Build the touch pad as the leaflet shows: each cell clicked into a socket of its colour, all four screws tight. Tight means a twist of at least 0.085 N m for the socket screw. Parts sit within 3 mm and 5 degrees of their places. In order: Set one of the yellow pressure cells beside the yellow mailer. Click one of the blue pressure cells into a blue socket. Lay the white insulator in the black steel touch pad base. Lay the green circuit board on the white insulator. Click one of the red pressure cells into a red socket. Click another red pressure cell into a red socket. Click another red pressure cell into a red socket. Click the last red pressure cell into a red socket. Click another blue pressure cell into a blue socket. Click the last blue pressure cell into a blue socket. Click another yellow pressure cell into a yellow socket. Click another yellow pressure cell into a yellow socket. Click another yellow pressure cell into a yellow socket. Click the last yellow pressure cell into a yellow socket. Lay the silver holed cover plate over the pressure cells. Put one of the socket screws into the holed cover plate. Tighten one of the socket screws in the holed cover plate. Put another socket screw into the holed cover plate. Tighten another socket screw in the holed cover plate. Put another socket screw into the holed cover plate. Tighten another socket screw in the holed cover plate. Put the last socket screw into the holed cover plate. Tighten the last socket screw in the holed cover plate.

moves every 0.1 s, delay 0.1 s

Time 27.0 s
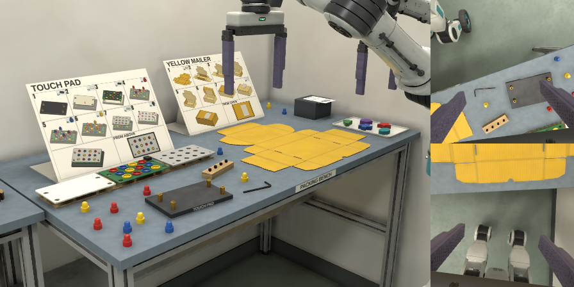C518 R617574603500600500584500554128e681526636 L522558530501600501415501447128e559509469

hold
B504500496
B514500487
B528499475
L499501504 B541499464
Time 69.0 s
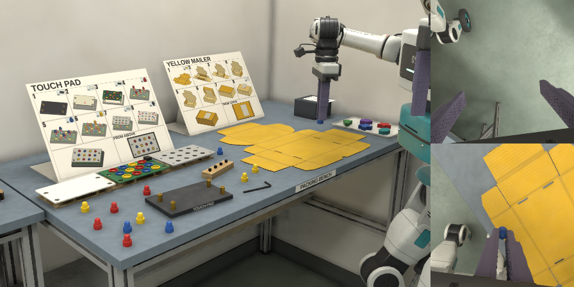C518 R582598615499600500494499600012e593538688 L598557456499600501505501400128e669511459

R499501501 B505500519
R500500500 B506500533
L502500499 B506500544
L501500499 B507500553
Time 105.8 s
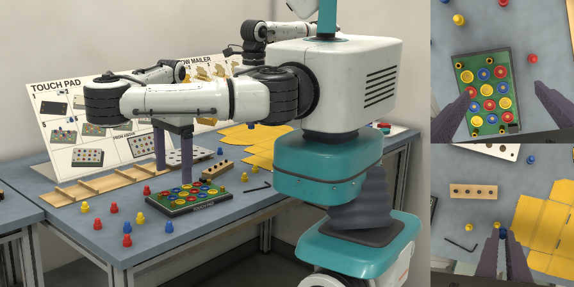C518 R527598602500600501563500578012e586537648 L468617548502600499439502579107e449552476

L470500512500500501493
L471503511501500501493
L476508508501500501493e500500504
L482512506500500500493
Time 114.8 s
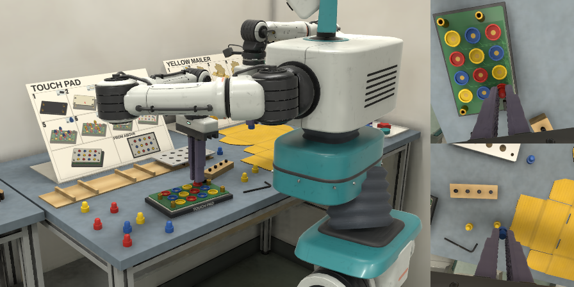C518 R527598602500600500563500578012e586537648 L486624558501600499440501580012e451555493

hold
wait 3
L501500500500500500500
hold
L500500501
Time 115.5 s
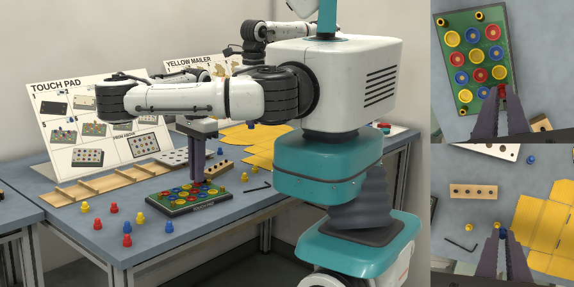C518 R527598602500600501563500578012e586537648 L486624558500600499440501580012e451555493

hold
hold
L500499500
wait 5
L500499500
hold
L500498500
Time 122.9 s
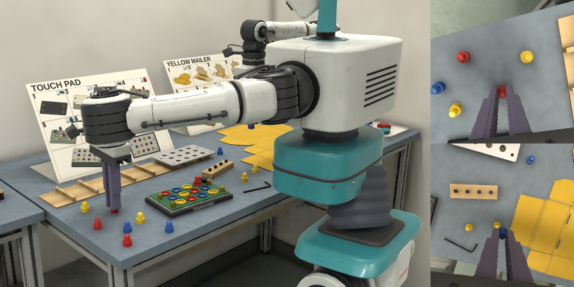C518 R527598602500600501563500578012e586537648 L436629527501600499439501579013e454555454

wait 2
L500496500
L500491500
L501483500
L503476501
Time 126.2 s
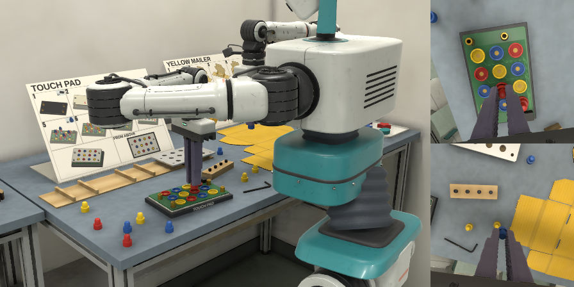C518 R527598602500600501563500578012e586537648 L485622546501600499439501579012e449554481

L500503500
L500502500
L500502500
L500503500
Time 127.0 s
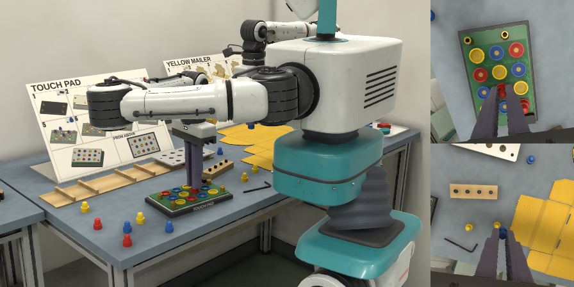C518 R527598602500600501563500578012e586537648 L485624546501600499439501579012e449555481

L500503501
L501504501
L501505500
L501506500
L501507500
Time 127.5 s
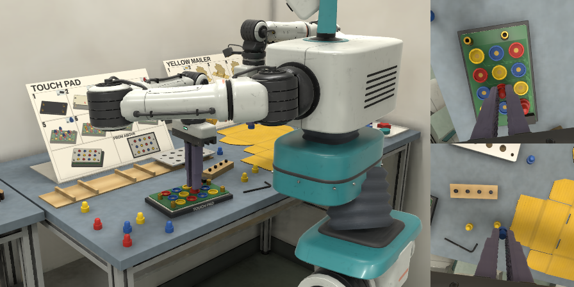C518 R527598602500600501563500578012e586537648 L485624546500600499439501579012e449555481

L500508500500501500500
L500500500500500500500
hold
hold
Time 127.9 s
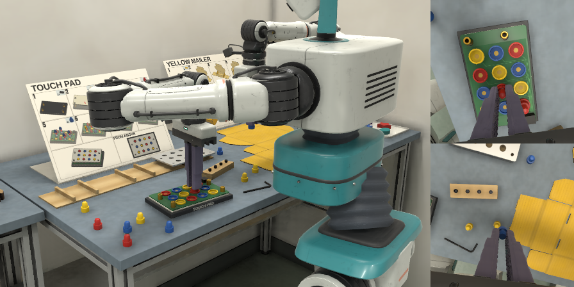C518 R527598602500600500563500578012e586537648 L485624546500600500439500579012e449555481

hold
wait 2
L500500500500500500515
L501500500500500500511
hold
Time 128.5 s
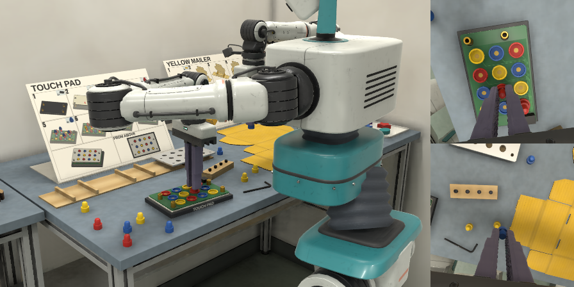C518 R527598602500600501563500578012e586537648 L485624546500600500439500579012e449555481

hold
hold
hold
hold
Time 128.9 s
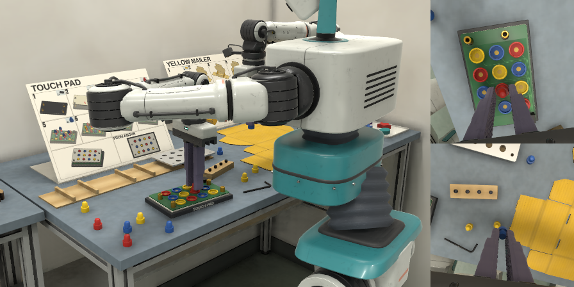C518 R527598602500600501563500578012e586537648 L485624546500600500439500579023e449555481

hold
L499496500
L499491500500500500503
L496485498
L492481494500501500511
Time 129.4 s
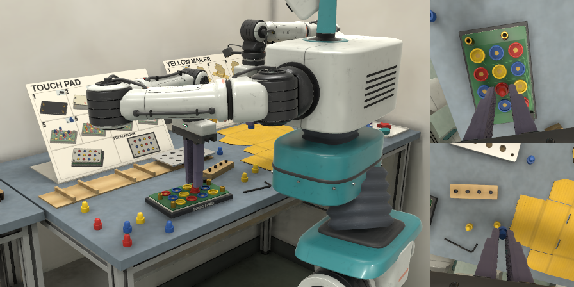C518 R527598602500600501563500578012e586537648 L485622546500600500439500579023e449555481

L483484487
L475490481
L471496478
L470499477
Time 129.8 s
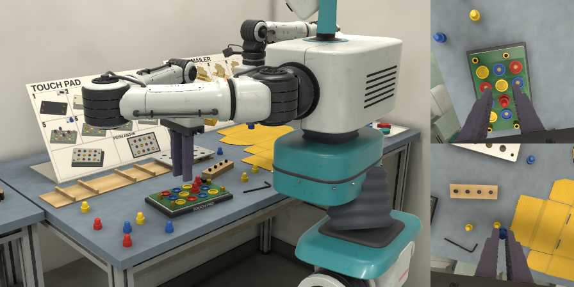C518 R527598602500600500563500578012e586537648 L475615538500600500440500580034e450552468

L469501477
L469501478
L468502478
L468502477
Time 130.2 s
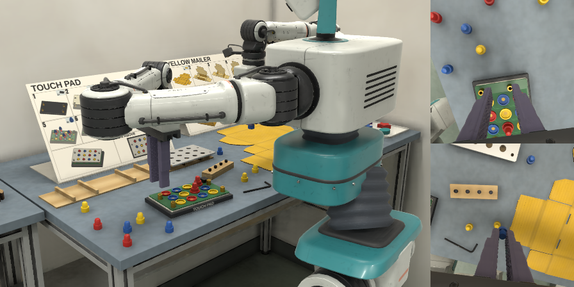C518 R527598602500600500563500578012e586537648 L463616530501600500440500580034e453552457

L468501477e509496477
L468501478
L469501478
L469501477499500500500
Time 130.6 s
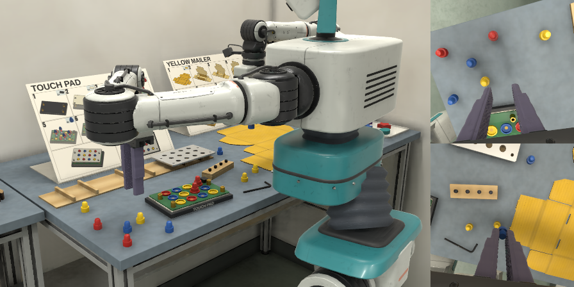C518 R527598602500600500563500578012e586537648 L447617519501600500440501580034e458551444

L469501476
L470502477
L473509480
L478517484
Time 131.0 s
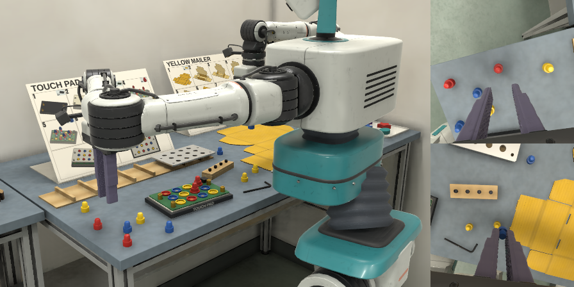C518 R527598602500600500563500578012e586537648 L434618509501600499440501580034e461552439

L487524489
L495526495
L498520499
L499512500
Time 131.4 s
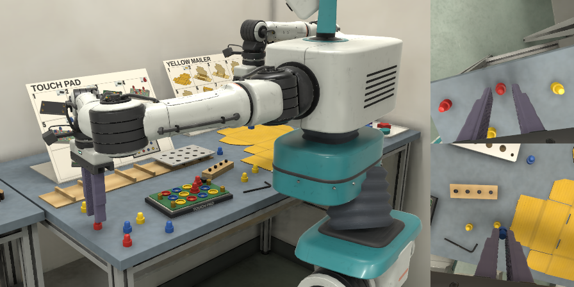C518 R527598602500600501563500578012e586537648 L430628506501600499440501580034e461554438

L500505500
hold
L500500500
hold
L500500500500500500466
hold
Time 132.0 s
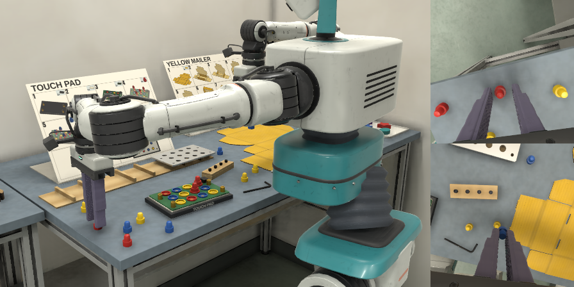C518 R527598602500600501563500578012e586537648 L430630506501600499440501580034e461554438

hold
hold
hold
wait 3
L500496500
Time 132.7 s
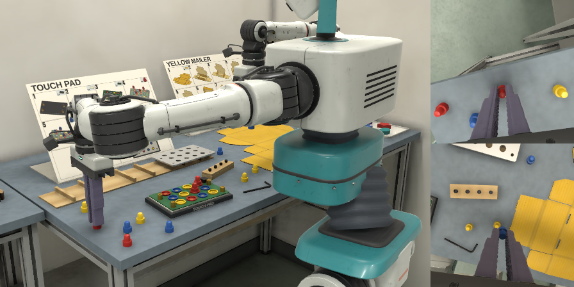C518 R527598602500600501563500578012e586537648 L430630506501600499440501580012e461554438

L500490500
L501482501
L504475503
L510472506
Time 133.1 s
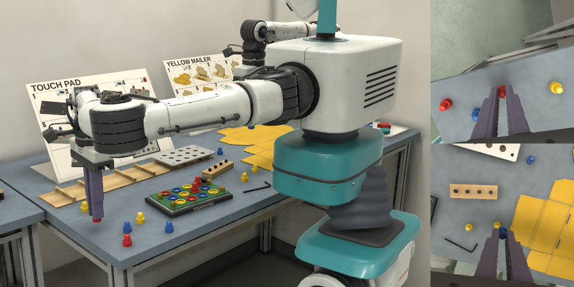C518 R527598602500600501563500578012e586537648 L431622506500600499440501580012e461553438

L517474509
L525482513e497494504
L530490516
L533496517
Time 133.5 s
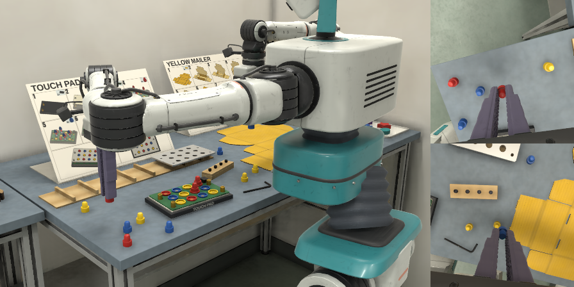C518 R527598602500600501563500578012e586537648 L441614512500600499440501580012e460551440

L534500518
L534500518
Re501500500 L534499519e492497515
L534500519
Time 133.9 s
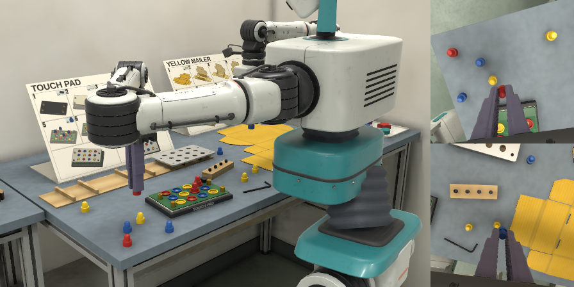C518 R527598602500600501563500578012e586537648 L456614520500600499440501580012e457551445

L534500518500499499500
L534500518
L534500518
L534502518
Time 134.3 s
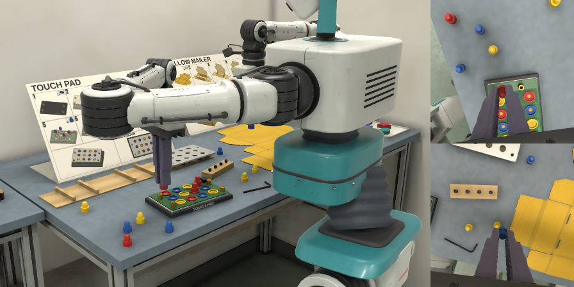C518 R527598602500600501563500578012e586537648 L471614528501600499439501579012e453551456

L532505517
L525512513
L517517508
L510515505501500500500
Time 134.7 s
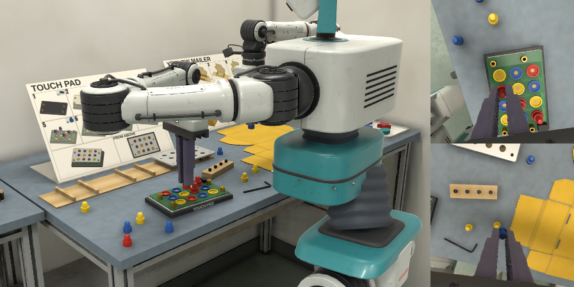C518 R527598602500600501563500578012e586537648 L482618533501600499439502579012e450553467

L505510503e499501503
L502505501
hold
hold
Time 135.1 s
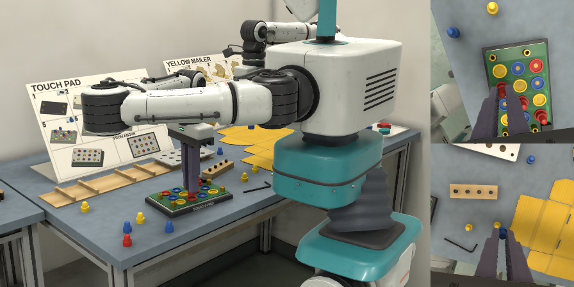C518 R527598602500600500563500578012e586537648 L484621534501600500439501579012e450554468

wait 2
L500501500
L500502500
L500502500
L500502500
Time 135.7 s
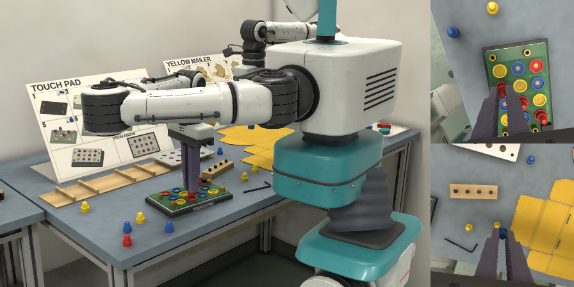C518 R527598602500600501563500578012e586537648 L484621534501600500439501579012e450554468

L500503499
hold
L500502500
L500502500
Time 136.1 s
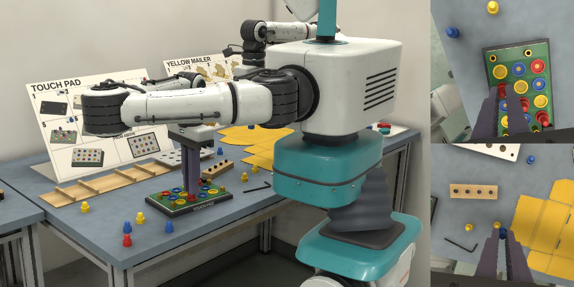C518 R527598602500600501563500578012e586537648 L484622534501600500439501579012e450554467

L500503500
hold
L500502500
L500503500
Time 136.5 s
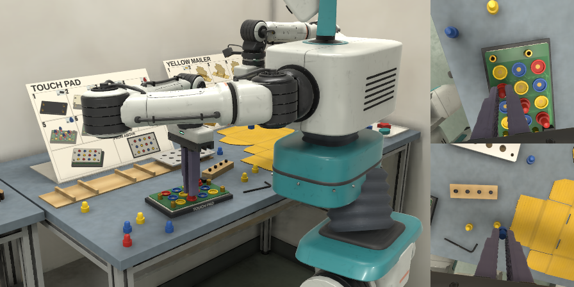C518 R527598602500600501563500578012e586537648 L484623534501600500439501579012e450555467

hold
L500502500
L500503500
L500504500
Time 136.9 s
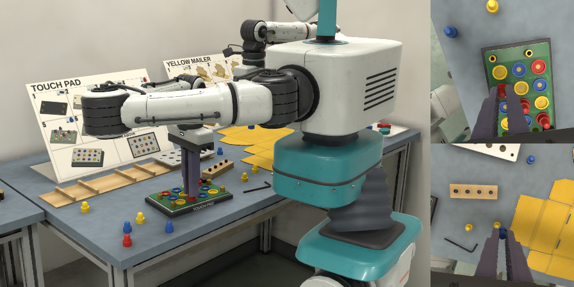C518 R527598602500600501563500578012e586537648 L484624534501600500439501579012e450555467

L500504500
L500505500
L500506500
L500507500
L500508500
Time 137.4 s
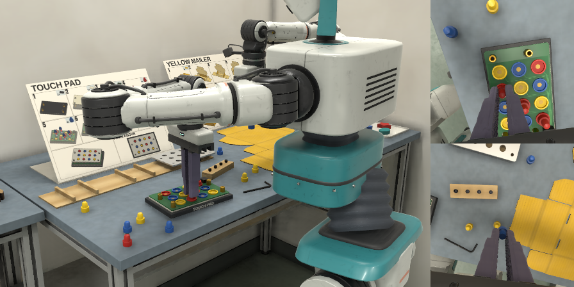C518 R527598602500600501563500578012e586537648 L484624534500600500439501579012e450555467

L500500500
hold
hold
hold
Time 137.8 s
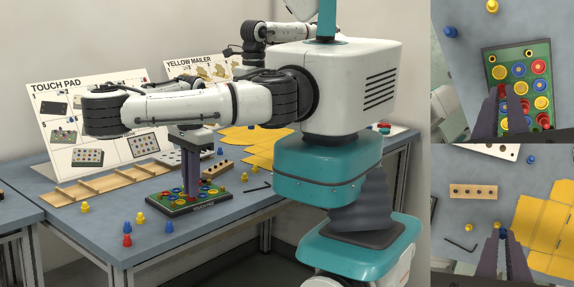C518 R527598602500600500563500578012e586538648 L484624534501600499439501579012e450555467

hold
hold
L500500500500500500514
L500500500500500500511
hold
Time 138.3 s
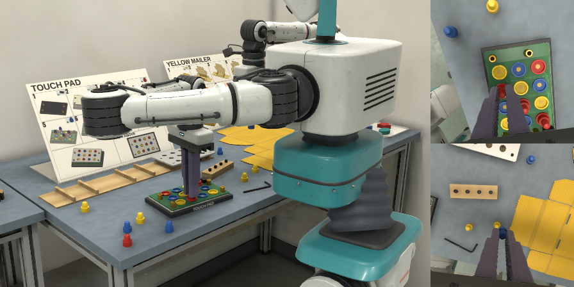C518 R527598602500600501563500578012e586537648 L484624534501600500439501579023e450555467

hold
hold
hold
hold
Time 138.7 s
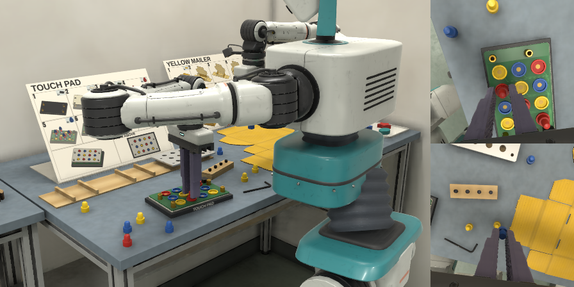C518 R527598602500600501563500578012e586537648 L484624534501600500439501579023e450555467

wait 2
L500496500
L500492500500500500503
L498485497
L496481493500500500511
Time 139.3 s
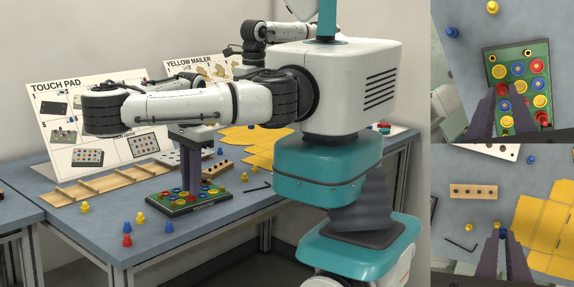C518 R527598602500600501563500578012e586537648 L484622534501600500439501579023e450555467

L489484485
L483490476
L480496471
L479500469
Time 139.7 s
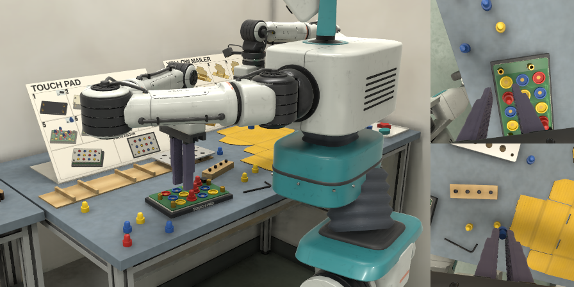C518 R527598602500600500563500578012e586537648 L478616526501600500439500579034e452552458

L479501468
L479501469499500500500
L478501469
L478500468
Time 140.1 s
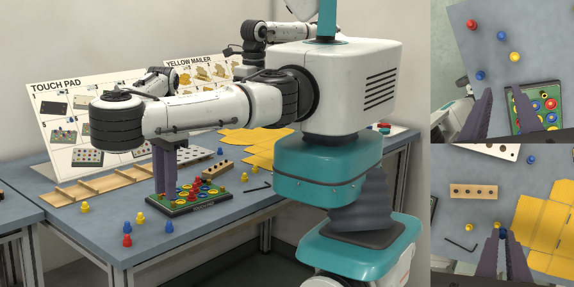C518 R527598602500600500563500578012e586537648 L467616510501600500439501579034e463552436

L478500468
L479501468
L478502469
L479503470
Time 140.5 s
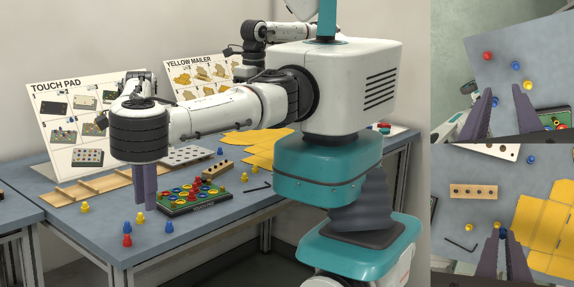C518 R527598602500600500563500578012e586537648 L459616498501600500439501579034e471552426

L481510473
L485517477
L492523485
L496524492
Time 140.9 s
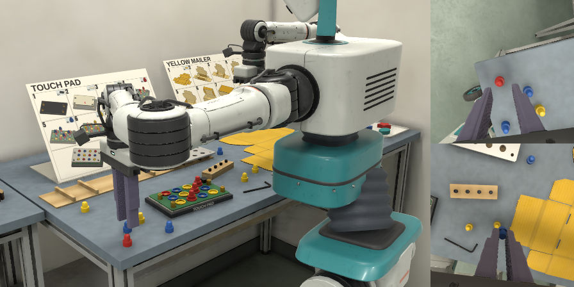C518 R527598602500600500563500578012e586537648 L452622487501600500439501579034e479551418

L499519497
L499512500
L500506501
hold
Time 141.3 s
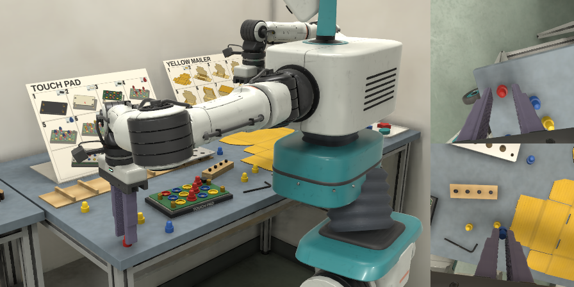C518 R527598602500600501563500578012e586537648 L451629486501600499439501579034e480551418

hold
hold
L500500500500501500466
hold
L500500500500500500500
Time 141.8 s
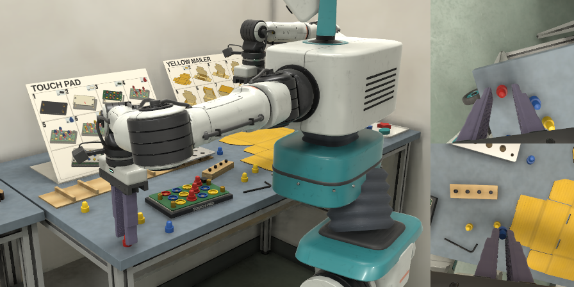C518 R527598602500600501563500578012e586537648 L451629486501600499440501580034e480551418

hold
hold
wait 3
L500495500
L500490501
